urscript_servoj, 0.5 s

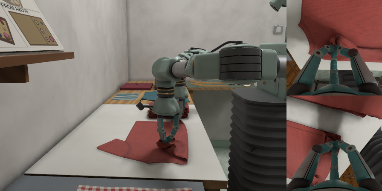R joints 93 32 -97 108 -121 101 60, 464 -120 39, 0 0 -100, -97 26 0, 0, tips 0 -5 148, 5 3 148, -5 4 149. L joints 97 37 -101 96 -116 99 -32, 526 196 51, 0 0 -100, 50 -86 0, 0, tips 0 9 148, 5 -5 149, -5 -5 148. Torso joints 248. Base. Camera 534 1020 368, 8 -98 -20, -100 -8 -2
servoj([1.6204, 0.5504, -1.6907, 1.8906, -2.1093, 1.7690, 1.0521]) # right
rq_move(255) # right
set_thumb([0.000, -0.005, 0.148]) # right
set_index([0.005, 0.003, 0.148]) # right
set_middle([-0.005, 0.004, 0.149]) # right
servoj([1.6870, 0.6475, -1.7612, 1.6678, -2.0245, 1.7300, -0.5657]) # left
rq_move(255) # left
set_thumb([0.000, 0.009, 0.148]) # left
set_index([0.005, -0.005, 0.149]) # left
set_middle([-0.005, -0.005, 0.148]) # left
set_torso([0.248])
set_base([0.000, 0.000, 0.0000])

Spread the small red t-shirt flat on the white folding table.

servoj([1.6349, 0.5493, -1.6856, 1.8897, -2.0981, 1.7795, 1.0458]) # right
rq_move(188) # right
set_thumb([0.000, 0.020, 0.131]) # right
set_index([-0.026, -0.014, 0.122]) # right
set_middle([0.027, -0.015, 0.121]) # right
servoj([1.7051, 0.6491, -1.7597, 1.6689, -2.0164, 1.7457, -0.5745]) # left
rq_move(191) # left
set_thumb([0.000, -0.018, 0.131]) # left
set_index([-0.026, 0.015, 0.121]) # left
set_middle([0.025, 0.014, 0.122]) # left
set_base([0.000, 0.000, 0.0001])
